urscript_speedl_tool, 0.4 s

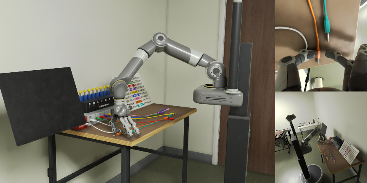R -93 533 1777, 4 100 -4, 71 -6 -70, 24, tips 0 -25 158, 30 122 159, 0 22 160, -30 124 157. Base. Camera 545, 0 16 99, 100 -1 0

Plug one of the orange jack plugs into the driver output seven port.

speedl(in_tool([0.000, -0.015, 0.014, 0.00, 0.00, 0.00]), a=5)
rq_move(223)
set_thumb([0.000, 0.010, 0.000])
set_index([0.000, 0.000, 0.000])
set_middle([0.000, -0.010, 0.000])
set_ring([0.000, 0.000, 0.000])
set_base([0.000, 0.000, 0.000])
